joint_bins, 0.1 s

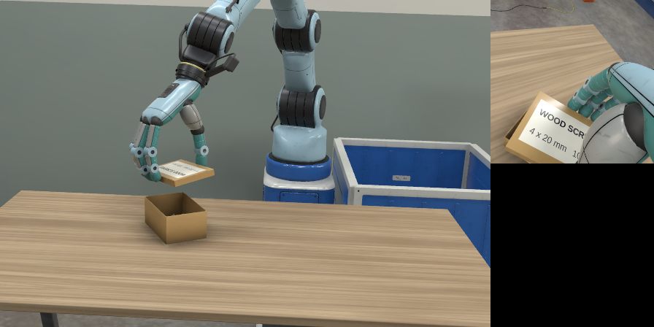R joints -73 21 21 70 -18 38 50, 507 775 859, -17 7 -98, 79 61 -10, 80, tips 18 7 148, 25 105 149, 5 105 149, -15 105 145, -33 102 130. Camera 330 1950 1202, 4 -96 -27, -100 -5 3

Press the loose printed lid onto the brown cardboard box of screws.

128 129 128 127 126 130 133 145 128 128 128 128 128 128 128 128 128 128 128 128 128 128 128
